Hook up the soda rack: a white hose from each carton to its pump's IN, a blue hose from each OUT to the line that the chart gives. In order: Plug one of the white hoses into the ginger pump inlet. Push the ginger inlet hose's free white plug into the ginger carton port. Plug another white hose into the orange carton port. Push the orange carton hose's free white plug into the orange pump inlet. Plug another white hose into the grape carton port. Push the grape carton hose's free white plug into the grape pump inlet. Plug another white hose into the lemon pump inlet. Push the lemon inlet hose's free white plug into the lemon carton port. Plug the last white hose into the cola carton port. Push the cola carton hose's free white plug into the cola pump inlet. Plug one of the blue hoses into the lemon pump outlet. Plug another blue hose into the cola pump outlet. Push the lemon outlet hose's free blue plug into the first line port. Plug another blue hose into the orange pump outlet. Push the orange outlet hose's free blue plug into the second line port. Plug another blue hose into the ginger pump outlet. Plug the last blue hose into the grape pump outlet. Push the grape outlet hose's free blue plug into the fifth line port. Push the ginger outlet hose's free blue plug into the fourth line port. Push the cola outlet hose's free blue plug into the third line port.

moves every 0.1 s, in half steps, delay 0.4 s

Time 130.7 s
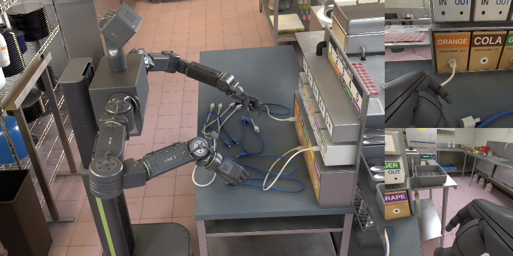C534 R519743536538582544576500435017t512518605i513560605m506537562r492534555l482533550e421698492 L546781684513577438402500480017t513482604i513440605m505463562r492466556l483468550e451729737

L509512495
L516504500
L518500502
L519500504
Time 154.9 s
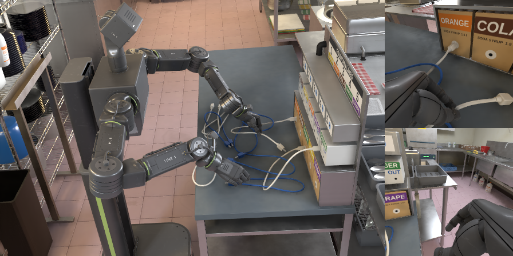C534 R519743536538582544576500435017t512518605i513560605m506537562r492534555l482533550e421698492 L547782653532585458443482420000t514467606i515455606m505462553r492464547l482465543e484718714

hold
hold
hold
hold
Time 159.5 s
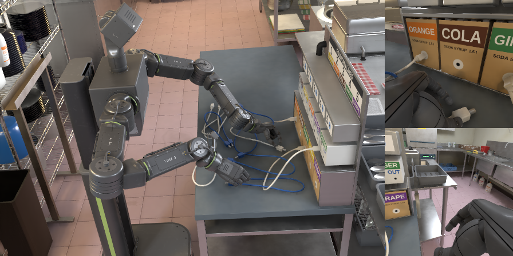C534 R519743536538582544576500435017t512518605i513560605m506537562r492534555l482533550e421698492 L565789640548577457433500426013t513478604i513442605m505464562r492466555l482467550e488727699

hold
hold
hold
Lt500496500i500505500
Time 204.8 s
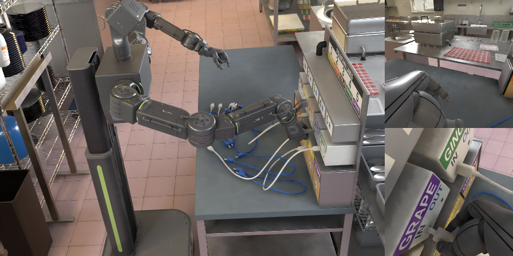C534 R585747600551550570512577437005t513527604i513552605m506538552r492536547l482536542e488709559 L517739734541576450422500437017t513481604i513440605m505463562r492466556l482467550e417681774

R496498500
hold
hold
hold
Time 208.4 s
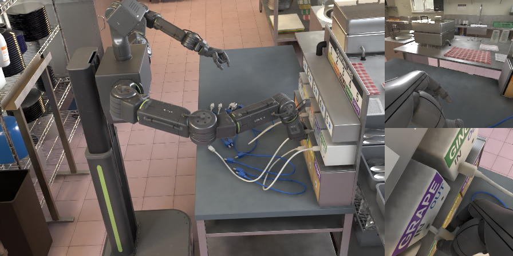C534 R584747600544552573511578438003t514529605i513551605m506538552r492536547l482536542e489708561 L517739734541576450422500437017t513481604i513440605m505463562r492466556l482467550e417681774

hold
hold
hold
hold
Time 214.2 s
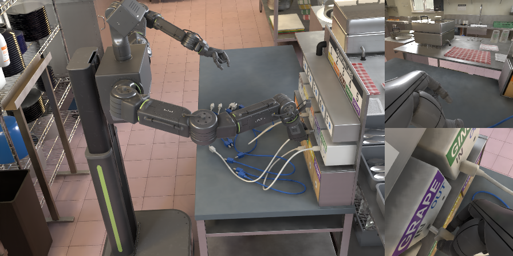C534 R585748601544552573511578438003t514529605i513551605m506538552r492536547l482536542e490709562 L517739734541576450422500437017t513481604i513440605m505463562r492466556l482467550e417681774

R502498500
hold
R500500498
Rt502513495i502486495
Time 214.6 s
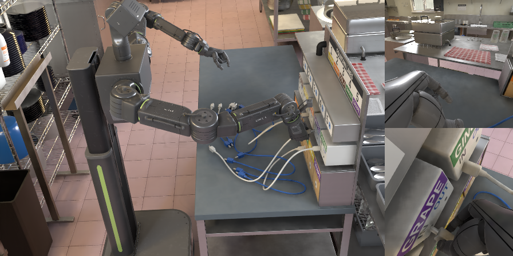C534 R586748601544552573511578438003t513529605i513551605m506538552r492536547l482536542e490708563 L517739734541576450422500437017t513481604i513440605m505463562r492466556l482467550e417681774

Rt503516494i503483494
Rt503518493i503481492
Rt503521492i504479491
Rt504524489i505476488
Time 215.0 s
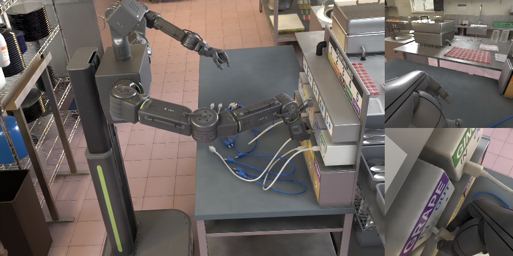C534 R586748601544552573511578438003t513529605i513551605m506538552r492536547l482536542e491708564 L516739734541576450422500437017t513481604i513440605m505463562r492466556l482467550e417681774

R500496498t504525488i505475487
hold
R502492496i505475488
R504492496
R504490496
R506488495
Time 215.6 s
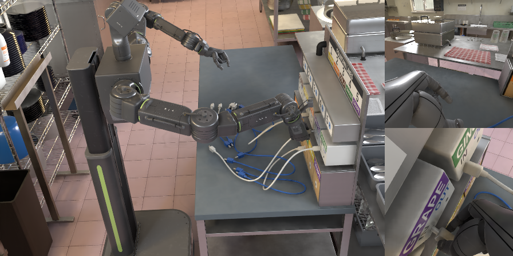C534 R586748601544552573511578438002t513530604i513551605m506538552r492536547l482536542e491708564 L516739734541576450422500437017t513481604i513440605m505463562r492466556l482467550e417681774

hold
R508492497
Rt506523489
hold
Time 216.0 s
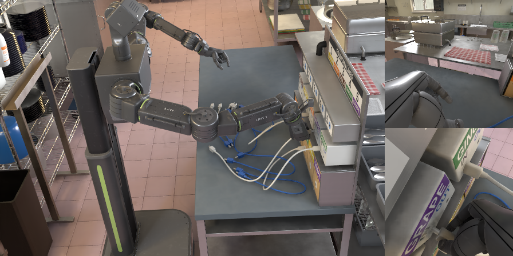C534 R586747600544553573511578438001t512531604i513551605m506538552r492536547l482536542e491708565 L516739734541576450422500437017t513481604i513440605m505463562r492466556l482467550e417681774

hold
hold
Rt508523490
Rt508520491i505476489
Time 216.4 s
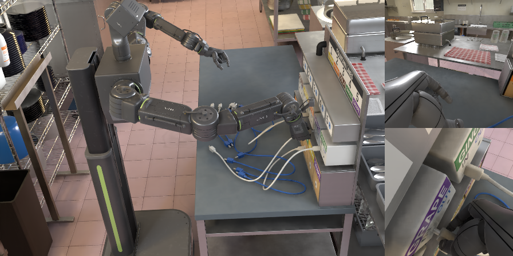C534 R587747600544553573510578438001t511531604i513552606m506538552r492536547l482536542e491708566 L516739734541576450422500437017t513481604i513440605m505463562r492466556l482467550e417681774

R502494498t508517494i504480492
Rt507514495i503482493
R500494496t507512496i501484494
R496494498t505509497
Rt504509497i502488496
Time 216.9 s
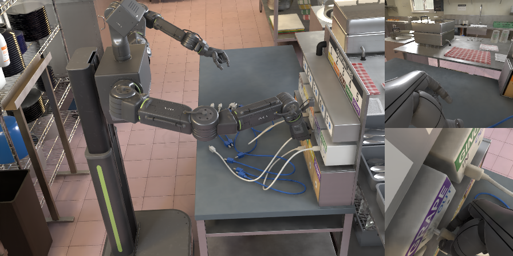C534 R587747600544553573510578438001t512531604i513552606m506538552r492536547l482536542e492708566 L516739734541576450422500437017t513481604i513440605m505463562r492466556l482467550e417681774

Rt503509497i502490496
Rt501507498i501492498
Rt498504499i500495499m500500501r500500501l500499501
Rt498503499i500496499m500499502r500500502l501499502
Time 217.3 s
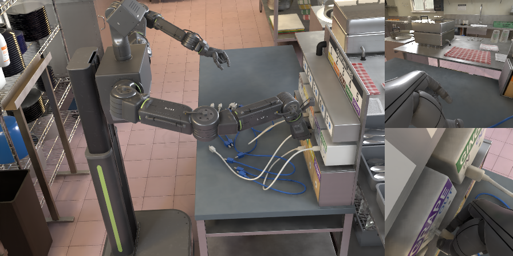C534 R587746600544552573511578438001t515530604i513550605m506538552r492536547l482536542e491708565 L517739734541576450422500437017t513481604i513440605m505463562r492466556l482467550e417681774

Rm500499503r500499503
Rm500499503l500499502
hold
R496496498
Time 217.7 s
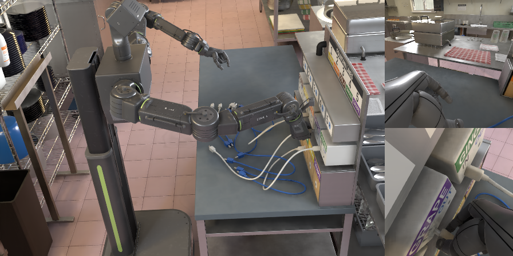C534 R587746600544552573511578438002t515530604i513551606m506538553r492536547l482535543e491708565 L517739734541576450422500437017t513481604i513440605m505463562r492466556l482467550e417681774

R496496498
hold
hold
R496498498
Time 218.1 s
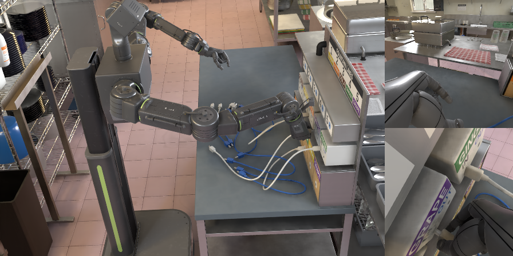C534 R587746600544552573511578438002t514530604i513551606m506537556r492535550l482534545e491708565 L517739734541576450422500437017t513481604i513440605m505463562r492466556l482467550e417681774

hold
Rt501505499i501492498m500500501r500500501l501500501
Rt501508498i501490497m500500499r500500499l501500500
Rm500501498l500501498
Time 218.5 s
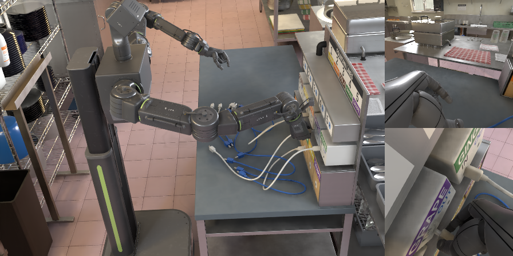C534 R587746600544552573511578438002t514530604i513551606m506537556r492535550l482534545e491708564 L517739734541576450422500437017t513481604i513440605m505463562r492466556l482467550e417681774

Rt502509497i502489496m500500498r500500498
Rm500501498r500501498
R498498498
R500498498l500500499
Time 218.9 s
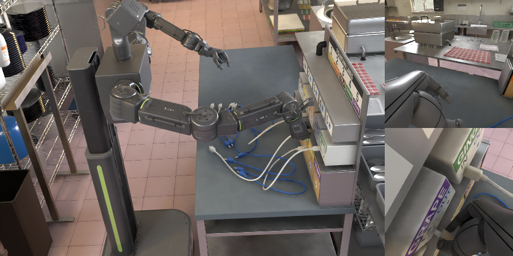C534 R587746600544552573511578438001t514530605i513551606m506537556r492535550l482534545e491708564 L516739734541576450422500437017t513481604i513440605m505463562r492466556l482467550e417681774

Rt501510497m500500499r499501499
R502498498i501490497
R502498498t502512496i502488496
R502496500500500500500t502514496i502486495
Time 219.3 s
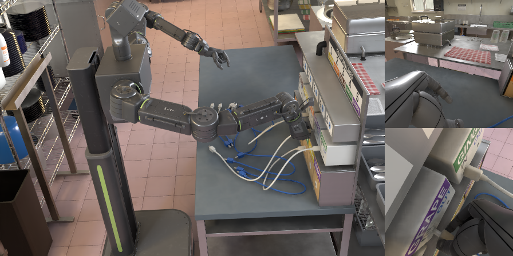C534 R587746600544552573511578438002t514529605i513550605m506538554r492536548l482535543e491708564 L517739734541576450422500437017t513481604i513440605m505463562r492466556l482467550e417681774

R502496500t503515495i503483494
Rt504517493i504481492
Rt504518493i504479491
Rt504518492i501476489
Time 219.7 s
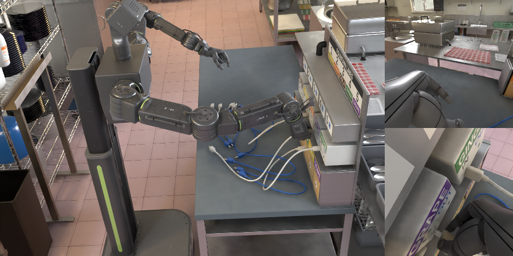C534 R587746600544552573511578438002t513530604i513551606m506538553r491536547l481535543e491708565 L516739734541576450422500437017t513481604i513440605m505463562r492466556l482467550e417681774

Rt501511495i497489495
Rt503512494i501488494
Rt502496502i498504502m499499510r501497508l501498507
Rt503498503i499502503
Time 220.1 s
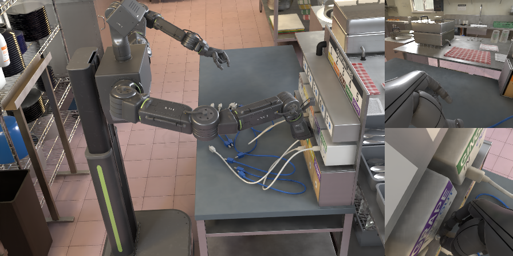C534 R588746600544552573511578438000t512537602i516543603m506538553r491536547l481535543e492707566 L517739734541576450422500437017t513481604i513440605m505463562r492466556l482467550e417681774

hold
Rt502503501i501496500l500500502
R494498499t501504499i501493498
R478496499t500503498i500496498
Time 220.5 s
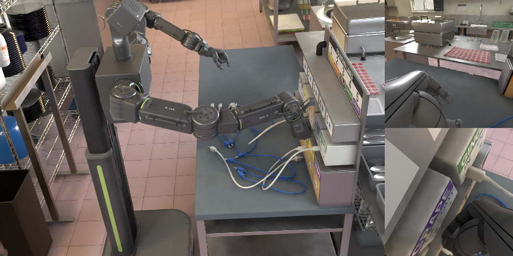C534 R588746600544552573511578438000t510535603i514545604m505536558r492534551l482533546e492707566 L517739734541576450422500437017t513481604i513440605m505463562r492466556l482467550e417681774

R456496499t500501499i500498499
R427494498500496498500t500495500i499506500
R407496497500492496500t501498500i500503500e445508408
R397502500499484492500t500494500i499506500
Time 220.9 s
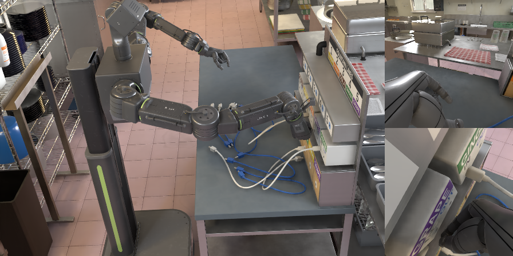C534 R588746600544552573511578438000t512535605i514544606m505537563r492533555l482533550e492707566 L517739734541576450422500437017t513481604i513440605m505463562r492466556l482467550e417681774

R400510501501478490500t500498500i500502500
R404516505500470486500t500495500i499505500
R412516506500466482500t500498500i499502500
R414518506500462480500t500496500i499504500
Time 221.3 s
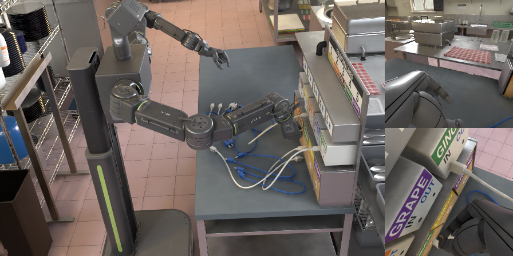C534 R577745600544552573513577438000t513532604i514547605m505537563r492533555l482533550e486709555 L517739734541576450422500437017t513481604i513440605m505463562r492466556l482467550e417681774

R416520504500462480500t500498500i500502500
R416518504500460480500t500497500i499504500
R416516504498460480500i500502500
R418514503497460478500t501497500i500503500e443498456
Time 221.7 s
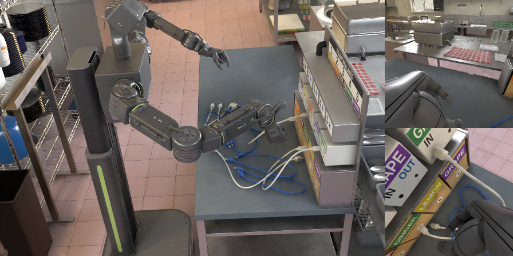C534 R562747601536549579529575440004t512527604i513551605m505537563r492533555l482533550e476711542 L517739734541576450422500437017t513481604i513440605m505463562r492466556l482467550e417681774

R420516501497462478500t500498500
R422516501500462480500t500497500i500503500
R422516501500462480500
R424516505500460480500t500497500i499503500
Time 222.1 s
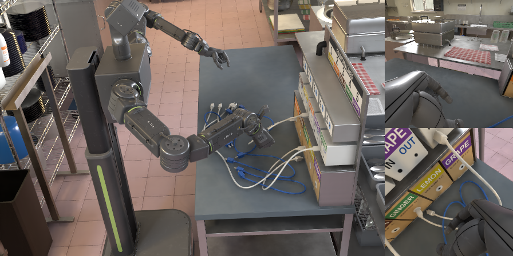C534 R549750602525547585549570447008t512524604i513554605m505537563r492533555l482533550e466713534 L516739734541576450422500437017t513481604i513440605m505463562r492466556l482467550e417681774

R428516508499462478500
R437518515499462478500
R444520523499462478500i500501500
R453520530498462480500
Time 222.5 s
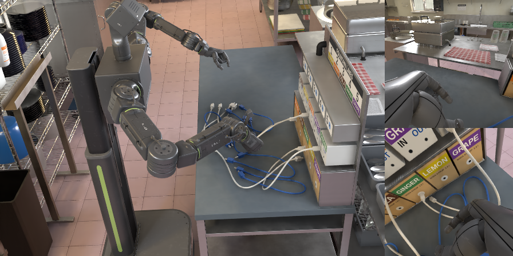C534 R536753602512545588566563459012t512522604i513556605m505537563r492533555l482533550e457713528 L517739734541576450422500437017t513481604i513440605m505463562r492466556l482467550e417681774

R458518537498462480500
R464518540498462480500
R471520542499462478500
R475520543499462478500
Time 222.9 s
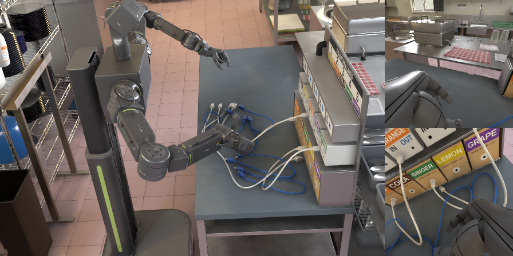C534 R525756605497546589582552476015t512520604i513558605m505537563r492533555l482533550e450713524 L516739734541576450422500437017t513481604i513440605m505463562r492466556l482467550e417681774

R475522543499462478500
R475520543497462478500
R473518543497462478500
R471518544497462478500
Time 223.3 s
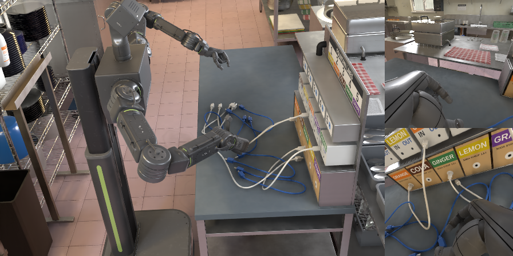C534 R520759611486547587590543491015t512520604i513558605m505537563r492533555l482533550e450715525 L517739734541576450422500437017t513481604i513440605m505463562r492466556l482467550e417681774

R471520544500462480500e520520516
R471522544500464480500
R471522544500464480500
R471524544499464478500
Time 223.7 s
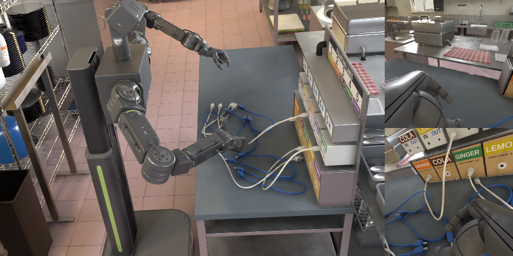C534 R516763618474551582594532510015t512520604i513558605m505537563r492533555l482533550e453718527 L517739734541576450422500437017t513481604i513440605m505463562r492466556l482467550e417681774

R471524546497462478500
R473524545497462478500
R473526543497462478500
R474534539499462478500
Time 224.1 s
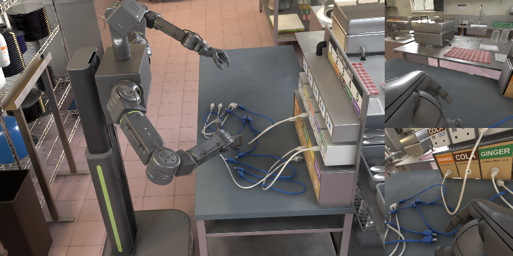C534 R512767625464555575593522529015t512520604i513558605m505537563r492533555l482533550e456722530 L517739734541576450422500437017t513481604i513440605m505463562r492466556l482467550e417681774

R476542533499464478500
R479548525500466480500
R484552518498470482500
R485550512498474486500
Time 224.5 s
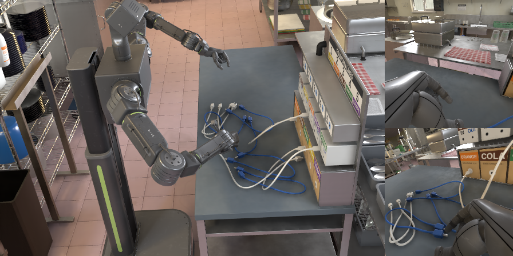C534 R507771631456560566587511548015t512520604i513558605m505537563r492533555l482533550e459727534 L517739734541576450422500437017t513481604i513440605m505463562r492466556l482467550e417681774

R489544507499480488500
R491530505
R494516503500494496500
hold
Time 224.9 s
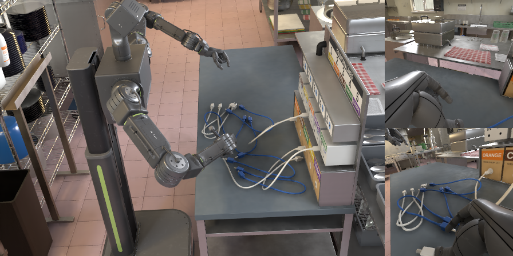C534 R504779635451566557578503563015t512520604i513558605m505537563r492533555l482533550e461733539 L517739734541576450422500437017t513481604i513440605m505463562r492466556l482467550e417681774

hold
hold
hold
hold
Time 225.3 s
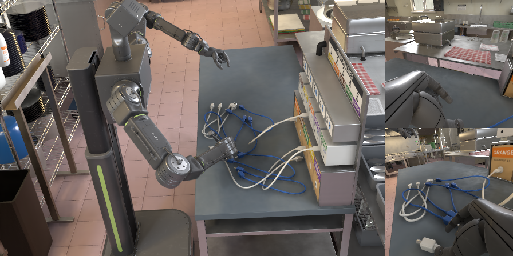C534 R503784636450568554573500568015t512520604i513558605m505537563r492533555l482533550e462737542 L517739734541576450422500437017t513481604i513440605m505463562r492466556l482467550e417681774

R500498498
R502500498
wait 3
R494502505
R489504511
R482510520500502500500
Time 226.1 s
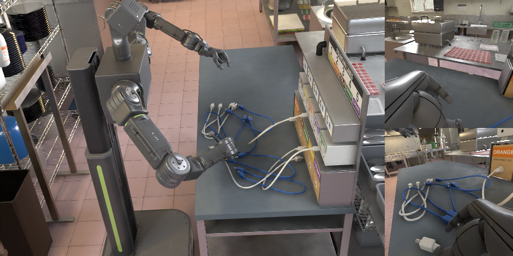C534 R503784636450568553573500569015t512520604i513558605m505537563r492533555l482533550e462737542 L517739734541576450422500437017t513481604i513440605m505463562r492466556l482467550e417681774

R479516525t500501500i500499500
R475522525e503508510
R476526523500502498500
R480526518
